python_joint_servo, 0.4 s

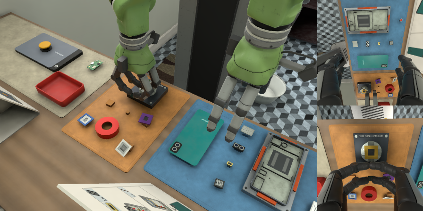R joints -19 -29 49 90 123 144 63, 377 -97 39, 0 0 -100, 19 98 0, 0, tips 18 -8 130, 18 5 130, -18 11 130, -18 -10 130. L joints -8 -33 84 65 110 160 -78, 429 151 143, 0 0 -100, 97 -26 0, 126, tips 18 74 147, 18 -74 147, -18 -74 147, -18 74 147. Torso joints 723. Camera 791 128 497, -63 -25 -74, -38 93 1
right.servo_j([-0.331, -0.498, 0.864, 1.570, 2.144, 2.509, 1.095])
right.gripper.move(0.000)
right.move_thumb(0.018, -0.008, 0.130)
right.move_index(0.018, 0.005, 0.130)
right.move_middle(-0.018, 0.011, 0.130)
right.move_ring(-0.018, -0.010, 0.130)
left.servo_j([-0.133, -0.573, 1.472, 1.142, 1.912, 2.792, -1.356])
left.gripper.move(0.126)
left.move_thumb(0.018, 0.074, 0.147)
left.move_index(0.018, -0.074, 0.147)
left.move_middle(-0.018, -0.074, 0.147)
left.move_ring(-0.018, 0.074, 0.147)
torso.move(0.723)

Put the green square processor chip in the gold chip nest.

right.servo_j([-0.380, -0.579, 0.857, 1.663, 2.142, 2.523, 1.149])
right.move_thumb(0.018, -0.006, 0.129)
right.move_index(0.018, 0.003, 0.129)
right.move_middle(-0.018, 0.009, 0.129)
right.move_ring(-0.018, -0.008, 0.129)
